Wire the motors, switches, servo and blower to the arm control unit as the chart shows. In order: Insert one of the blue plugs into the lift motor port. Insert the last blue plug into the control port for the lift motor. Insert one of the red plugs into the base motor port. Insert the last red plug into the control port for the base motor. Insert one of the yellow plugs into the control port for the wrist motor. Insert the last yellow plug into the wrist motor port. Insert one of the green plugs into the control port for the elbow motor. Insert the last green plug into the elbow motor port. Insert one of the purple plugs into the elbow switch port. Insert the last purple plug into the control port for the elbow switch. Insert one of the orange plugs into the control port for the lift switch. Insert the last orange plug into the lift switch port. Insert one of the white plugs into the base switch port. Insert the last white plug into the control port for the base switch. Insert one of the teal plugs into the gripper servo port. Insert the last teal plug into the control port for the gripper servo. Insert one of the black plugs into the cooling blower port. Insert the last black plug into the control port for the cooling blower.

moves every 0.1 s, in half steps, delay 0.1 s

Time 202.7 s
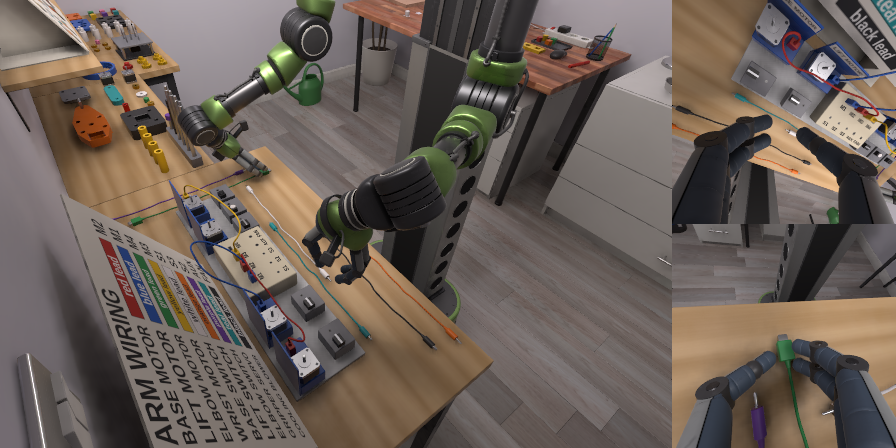C544 R447671485566575511545473415014t500484645i512515647m488515647e485582500 L502631360485598509411482541026t500522645i512479647m488479647e572586421

Rt500504501i500495500m500495500
Rt500504501i500495500m500495500
Rt500502501i500495500m500495500
Rt500498500i500495500m500499500
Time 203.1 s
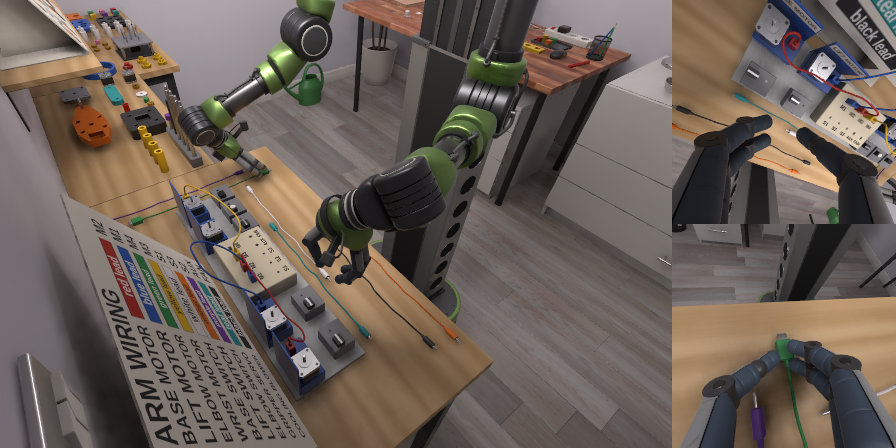C544 R447671485566575511545472415006t500487646i512510647m488512648e485582500 L502631360485598509411482541026t500522645i512479647m488479647e572586421

Ri500494500m500500499
Ri500494500
Rt500499500i500494499
Ri500497500
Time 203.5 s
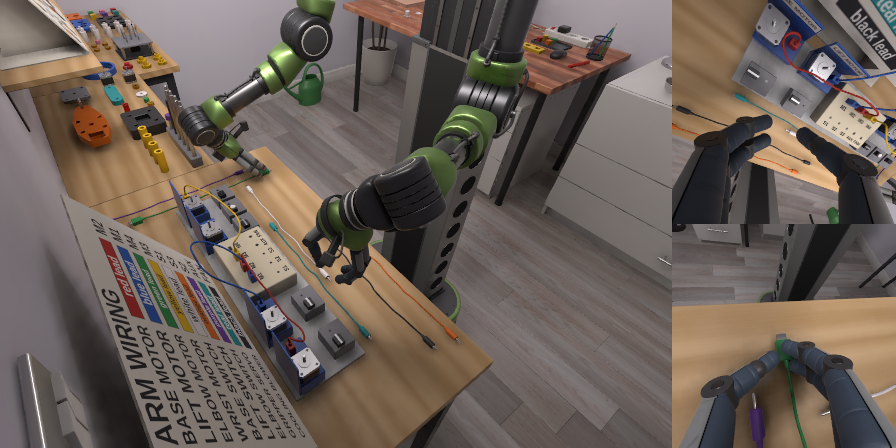C544 R448671484566574511545472415005t500486645i512505647m488512647e485582500 L502631360485598509411482541026t500522645i512479647m488479647e572586421

Rt500509496i500492496m500492497
Rt500519491i500485492m500484493
Rt500525486i500479488m500479490
Ri500482490
hold
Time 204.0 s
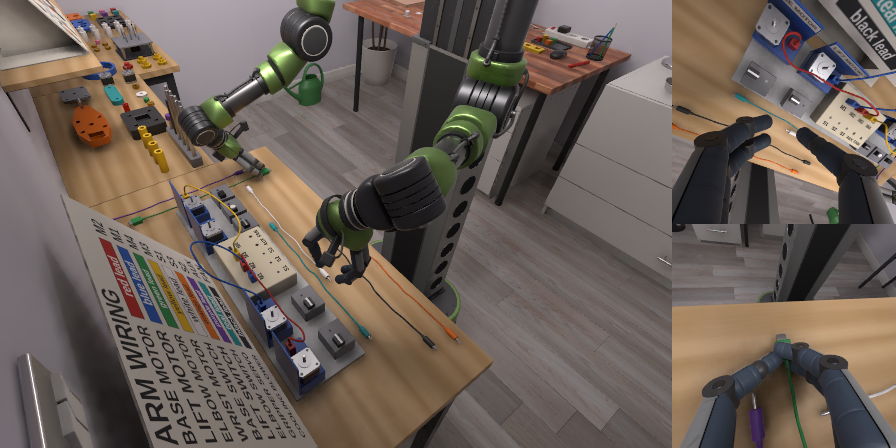C544 R448671485566574511545472415000t500491643i512496642m488512647e485582500 L502631360485598509411482541026t500522645i512479647m488479647e572586421

Rt500521489i500490494
Rt500520489
R502498501
R502490501
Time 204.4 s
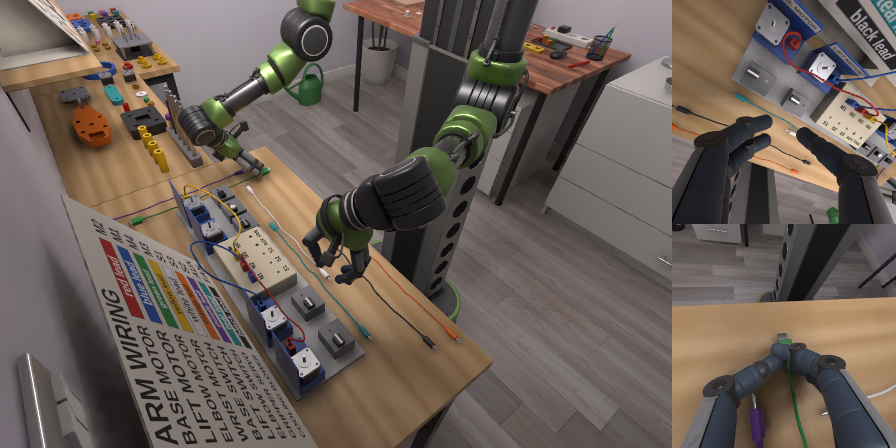C544 R448671485566574510545472415000t500492642i512495642m488512647e485582500 L502631360485598509411482541026t500522645i512479647m488479647e572586421

R502478501
R502462501t500517491i500492495m500480490
R502458501t500512495i500495498m500484493
R502462501
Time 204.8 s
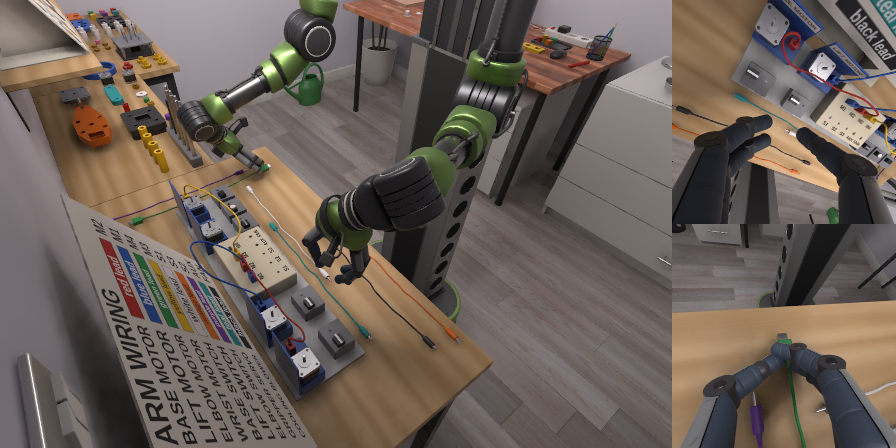C544 R448665485566575511545472415000t500492642i512496642m488513647e488583501 L502631360485598509411482541026t500522645i512479647m488479647e572586421

R503476503
R501486502t500513494
hold
hold
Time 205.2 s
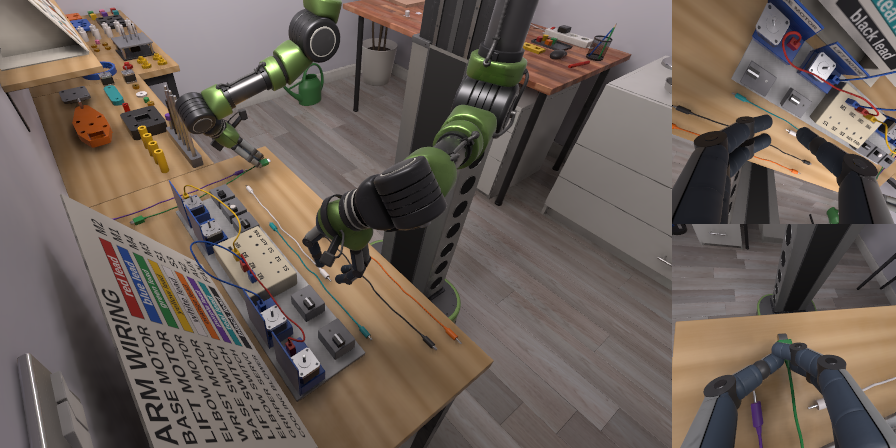C544 R448663485566575511545472415000t500492643i512496643m488513647e489583502 L502631360485598509411482541026t500522645i512479647m488479647e572586421

hold
hold
R503498503503496503500
R504494507507492510500
R505488511513484521500
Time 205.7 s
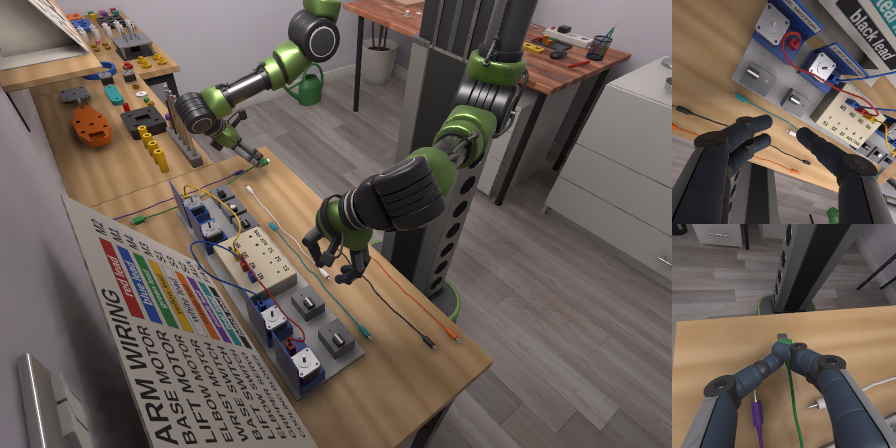C544 R448663485565575512547473416000t500492643i512496643m488513647e490583502 L502631360485598509411482541026t500522645i512479647m488479647e572586421

R509480516518478530500
R508464519521472540500
R509450522523468547500t500514493i500493496m500482492
R505434524523466554500t500517491i500491495m500480491
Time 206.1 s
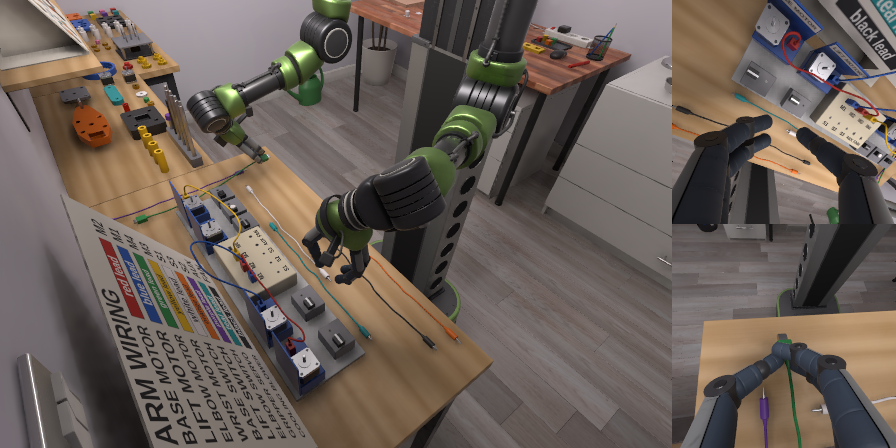C544 R448657488542585532564497423000t500492643i512496643m488513647e502585508 L502631360485598509411482541026t500522645i512479647m488479647e572586421

R505420524521466556500t500519490i500489494m500478490
R503404522518466557500t500520489m500477489
R503390522516468558500
R503376522512470559500i500488494
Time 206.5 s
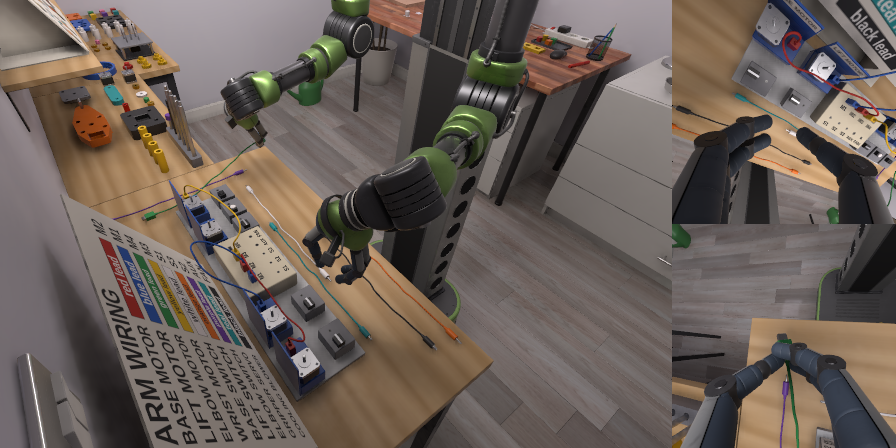C544 R448641493503588547573530439000t500492643i512496642m488513647e515585520 L502631360485598509411482541026t500522645i512479647m488479647e572586421

R503366524508472560500
R505358524505474559500
R508352525503476558500i500488493
R510352524500478554500t500520489
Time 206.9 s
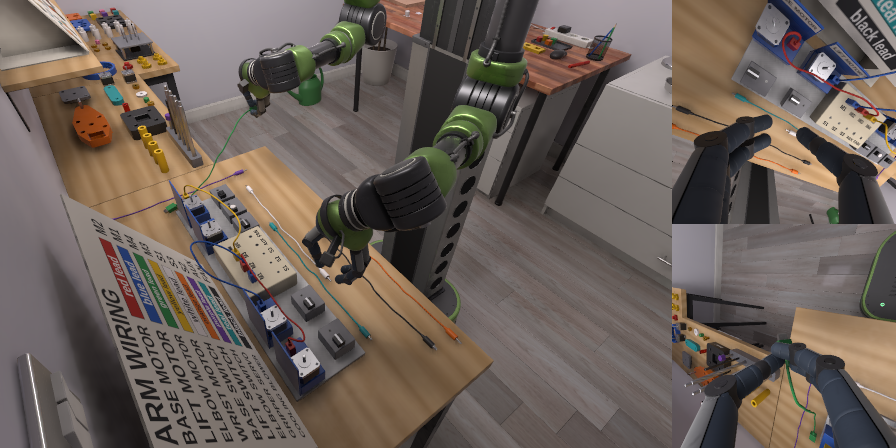C544 R448616496463580548566558453000t500492643i512495643m488513647e522582537 L502631360485598509411482541026t500522645i512479647m488479647e572586421

R511356524497478551500
R516374510493474544500
R520398492488470535500
R529434464484460524500
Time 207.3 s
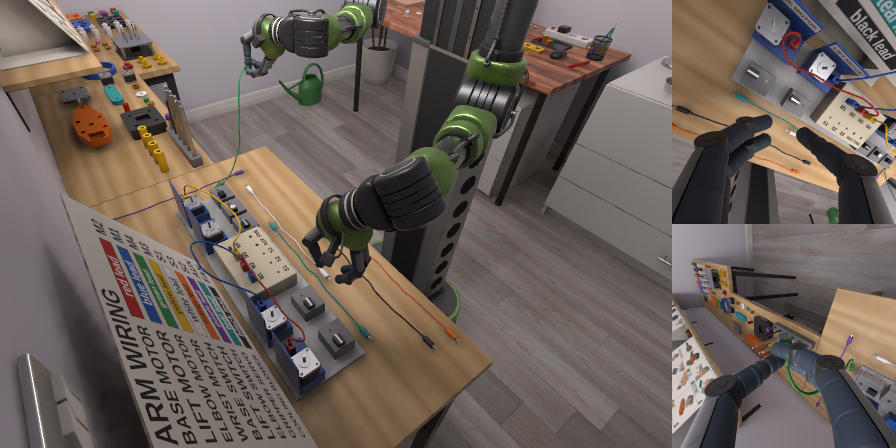C544 R450593498436568536554573459000t500493643i512495643m488513647e521576552 L502631360485598509411482541026t500522645i512479647m488479647e572586421

R539464442481452512500
R552492423480442502500
R564510414479438494500
R573522411481436487500
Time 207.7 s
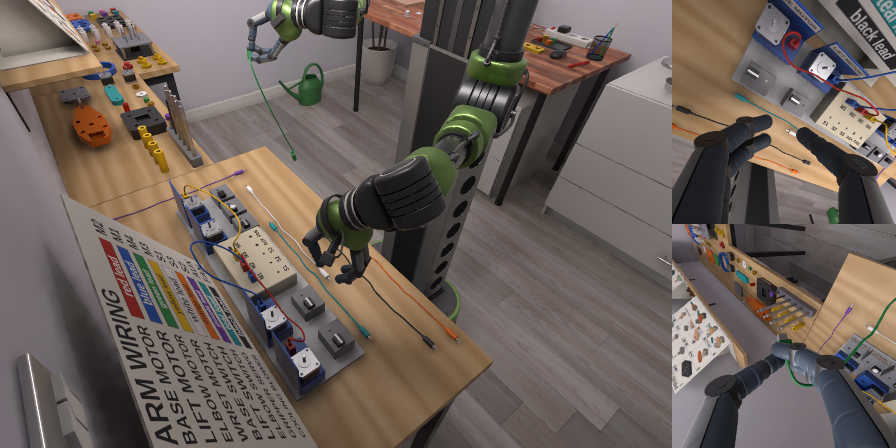C544 R456589487426567510561572468000t500493643i512495643m488513648e507572562 L502631360485598509411482541026t500522645i512479647m488479647e572586421

R578528413481436485500
R575538416478442484500
R568552414476450484500
R557570407471462482500
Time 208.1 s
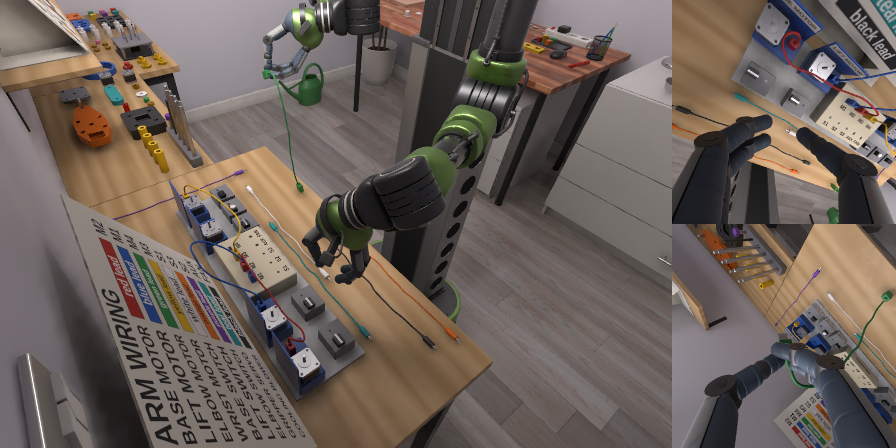C544 R470595468436571471576563486000t500493643i512495643m488513648e491569563 L502631360485598509411483541026t500522645i512479647m488479647e572586421

R547584402469472480500
R540596398468480476500
R535604395469486474500
R530606394472490469500
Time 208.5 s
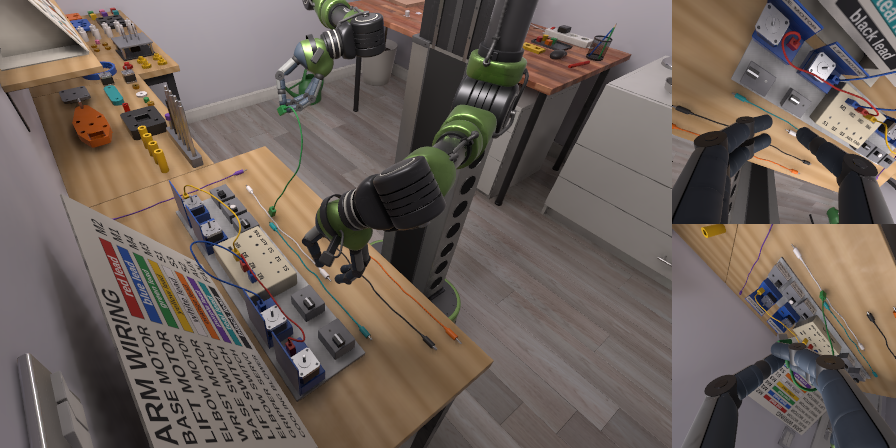C544 R476609452448570451584553487000t500493643i512495643m488513648e495573557 L502631360485598509411482541026t500522645i512479647m488479647e572586421

R526606394472492465500
R516602395472496463500
R499598396469500461500
R471592400469506461500
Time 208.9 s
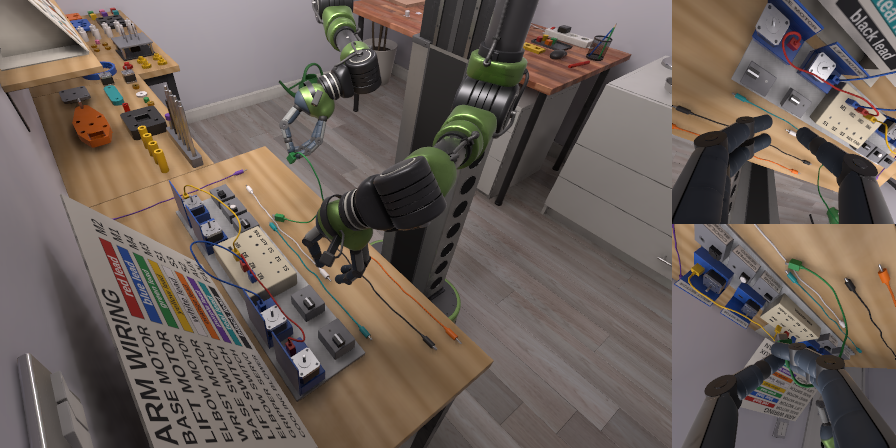C544 R480629430467569435594529482000t500493642i512495643m488513648e504579547 L502631360485598509411482541026t500522645i512479647m488479647e572586421

R444586406467512462500
R419574418466516462500
R401564430467520466500
R395550444472518471500
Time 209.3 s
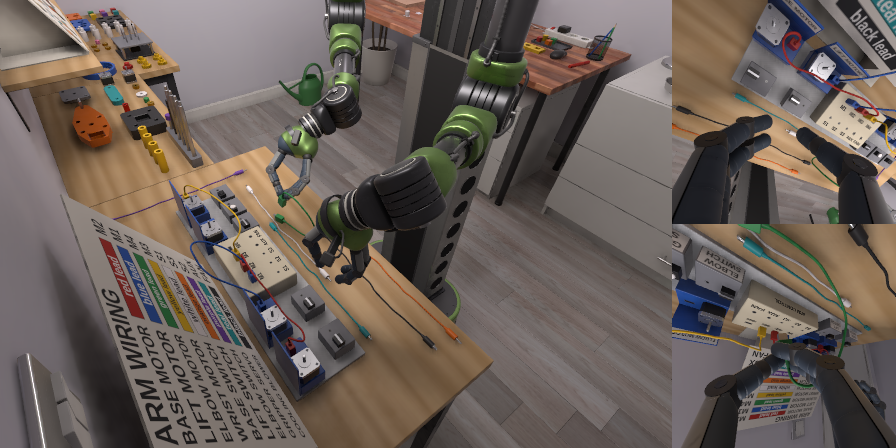C544 R470642416475562425596506473000t500493642i512495643m488513648e512584533 L502631360485598509411482541026t500522645i512479647m488479647e572586421

R400538453477516480500
R414528459486510488500
R430524463492506494500
R444522467
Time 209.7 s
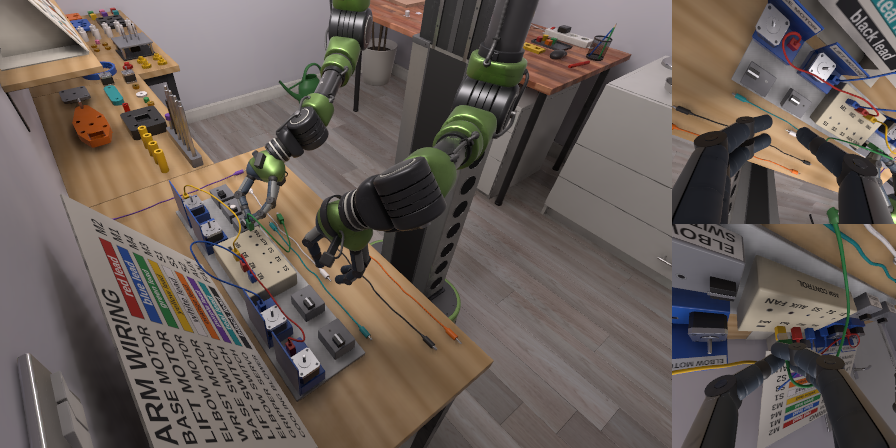C544 R452649406476554420593491466000t500493642i512495643m488513648e511585520 L502631360485598509411482541026t500522645i512479647m488479647e572586421

R456520474
R471516482t500518490i500490494m500478489
R482512489t500513494i500494497m500482492
R493508496
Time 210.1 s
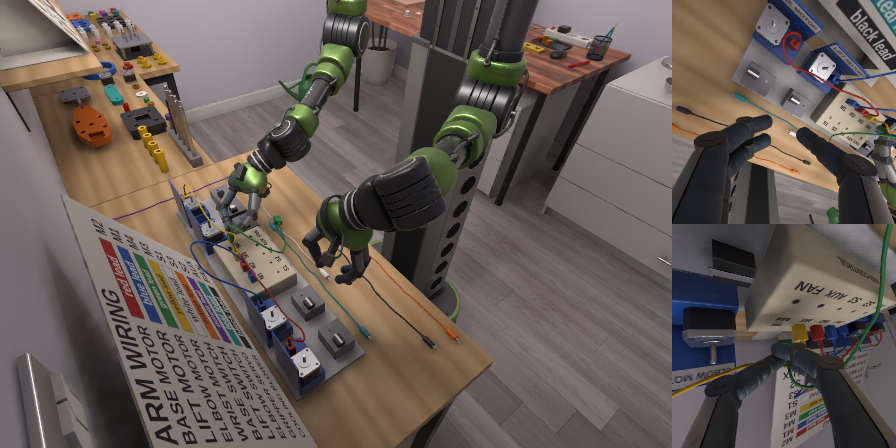C544 R446652402476554420593490465000t500493643i512495643m488513648e509586513 L502631360485598509411482541026t500522645i512479647m488479647e572586421

hold
hold
hold
R501504502
R502510501500502500500
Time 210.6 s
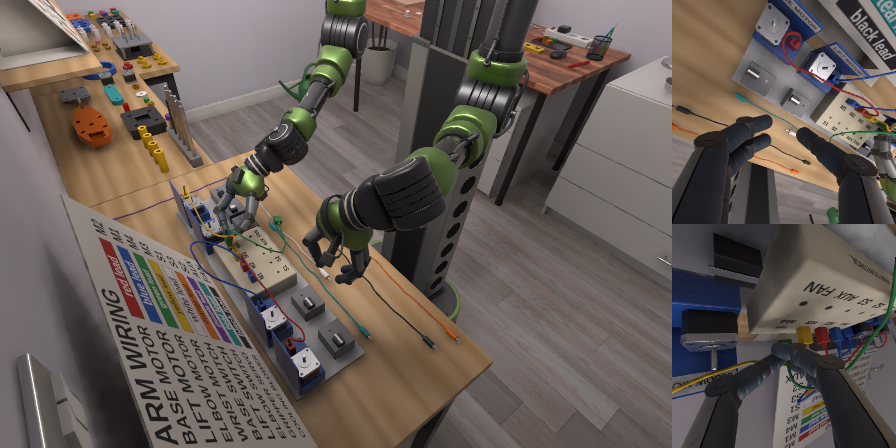C544 R446653402475554420593490465000t500492643i512496643m488513648e508586512 L502631360485598509411482541026t500522645i512479647m488479647e572586421

R502510501
R502508501
R502506501
R502506501
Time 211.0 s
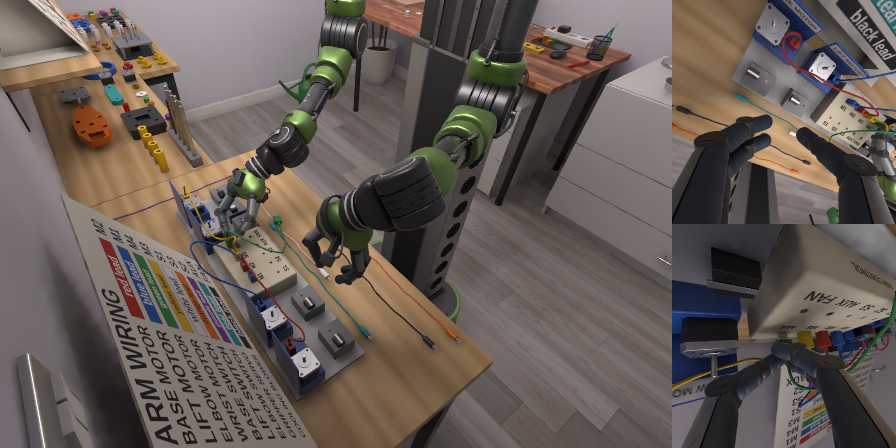C544 R446655402475554420593490464000t500492643i512495643m488513648e508586511 L502631360485598509411482541026t500522645i512479647m488479647e572586421

R501506502
R501508502t500515492i500493496m500481491
Rt500517491i500491495m500479490
R501508502t500519489i500489494m500477489
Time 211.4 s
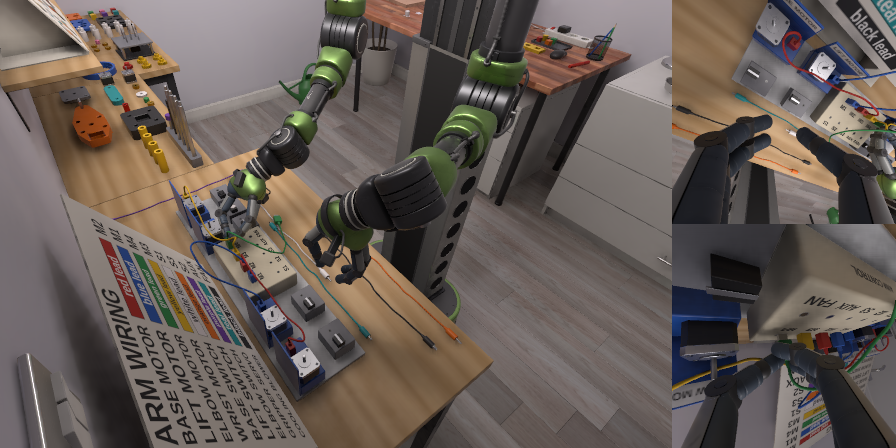C544 R446656402475554420593490464000t500492643i512495643m488513647e508586511 L502631360485598509411482541026t500522645i512479647m488479647e572586421

Rt500520488i500488493m500476488
hold
Rt500520489
hold
